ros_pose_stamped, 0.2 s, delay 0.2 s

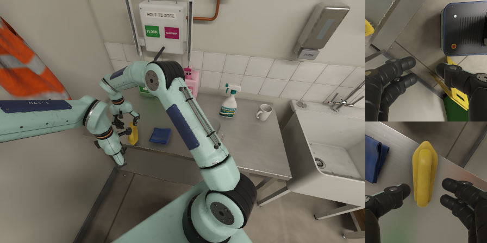R 694 -74 131, 0 0 -100, 35 94 0, 50, tips 0 -37 177, 15 35 178, -15 35 178. L 439 20 222, 0 0 -100, -100 0 0, 31, tips 0 27 176, 15 -26 178, -15 -26 178. Camera 36 -42 816, 55 -35 -76, -54 -84 0
right_pose: {position: {x: 0.6940, y: -0.0737, z: 0.1307}, orientation: {x: -0.180, y: -0.984, z: -0.002, w: 0.002}}
right_gripper: {position: 0.0498}
right_thumb: {thumb_x: 0.0000, thumb_y: -0.0370, thumb_z: 0.1766}
right_index: {index_x: 0.0152, index_y: 0.0351, index_z: 0.1782}
right_middle: {middle_x: -0.0152, middle_y: 0.0354, middle_z: 0.1780}
left_pose: {position: {x: 0.4393, y: 0.0203, z: 0.2219}, orientation: {x: 0.708, y: -0.706, z: 0.000, w: 0.000}}
left_gripper: {position: 0.0306}
left_thumb: {thumb_x: 0.0000, thumb_y: 0.0274, thumb_z: 0.1764}
left_index: {index_x: 0.0152, index_y: -0.0258, index_z: 0.1780}
left_middle: {middle_x: -0.0152, middle_y: -0.0256, middle_z: 0.1779}

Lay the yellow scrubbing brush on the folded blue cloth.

right_pose: {position: {x: 0.6908, y: -0.0757, z: 0.1155}, orientation: {x: -0.180, y: -0.984, z: 0.000, w: -0.002}}
right_gripper: {position: 0.0480}
right_thumb: {thumb_x: 0.0000, thumb_y: -0.0368, thumb_z: 0.1766}
right_index: {index_x: 0.0152, index_y: 0.0341, index_z: 0.1782}
right_middle: {middle_x: -0.0152, middle_y: 0.0353, middle_z: 0.1779}
left_pose: {position: {x: 0.4393, y: 0.0204, z: 0.2219}, orientation: {x: 0.708, y: -0.706, z: 0.000, w: 0.000}}
left_gripper: {position: 0.0304}
left_thumb: {thumb_x: 0.0000, thumb_y: 0.0280, thumb_z: 0.1762}
left_index: {index_x: 0.0152, index_y: -0.0264, index_z: 0.1777}
left_middle: {middle_x: -0.0152, middle_y: -0.0262, middle_z: 0.1776}
